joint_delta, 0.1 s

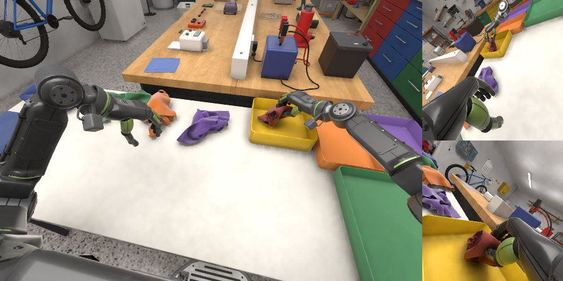R joints 64 34 -67 60 113 -26 -49, 700 -149 89, 38 34 -86, 64 57 52, 11, tips 16 36 123, 21 62 125, 4 62 125, -13 58 122, -28 59 110. L joints 25 52 0 126 75 -96 -1, 396 265 171, 0 0 -100, -75 66 0, 49, tips 15 -15 125, 21 -79 125, 4 -79 125, -13 -80 122, -28 -81 109. Torso joints 384. Base. Head 11 49. Camera 99 16 550, 64 13 -76, 20 -98 0

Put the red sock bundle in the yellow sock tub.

R499507498507499495504489t501508497i500495498m500498499r500499499l500500500 L500500500500500500500499t500500500i500500500m500500500r500501500l500500500 B500500500
